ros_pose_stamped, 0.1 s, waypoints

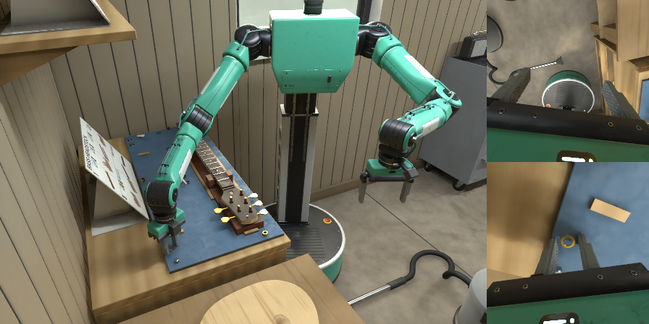R 715 -506 24, 0 0 -100, -81 58 0, 31. L 702 130 197, 0 0 -100, 0 -100 0, 110. Base. Camera 1524 -257 833, -85 -1 -52, 0 100 -2
right_pose: {position: {x: 0.7150, y: -0.5063, z: 0.0241}, orientation: {x: -0.457, y: 0.890, z: -0.002, w: 0.001}}
right_gripper: {position: 0.0315}
left_pose: {position: {x: 0.7017, y: 0.1304, z: 0.1974}, orientation: {x: -1.000, y: -0.001, z: 0.001, w: 0.000}}
left_gripper: {position: 0.1100}
base: {forward: 0.0000, left: 0.0000, turn_left: 0.000}

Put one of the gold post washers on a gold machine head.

right_pose: {position: {x: 0.7147, y: -0.5063, z: 0.0224}, orientation: {x: -0.457, y: 0.890, z: -0.002, w: 0.000}}
right_gripper: {position: 0.0317}
left_pose: {position: {x: 0.7015, y: 0.1302, z: 0.1971}, orientation: {x: -1.000, y: -0.001, z: 0.001, w: 0.000}}
